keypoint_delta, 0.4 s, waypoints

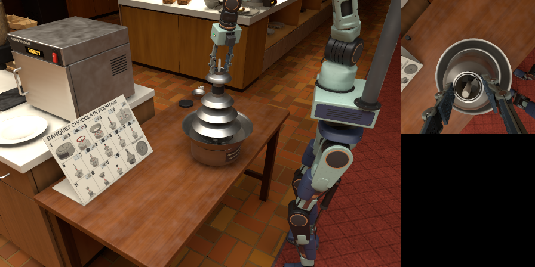R 82 492 1249, -10 97 23, 92 0 40, 50. Base. Camera 923, 1 54 84, 100 -1 0

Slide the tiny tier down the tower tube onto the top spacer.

R500506500511501504488501494
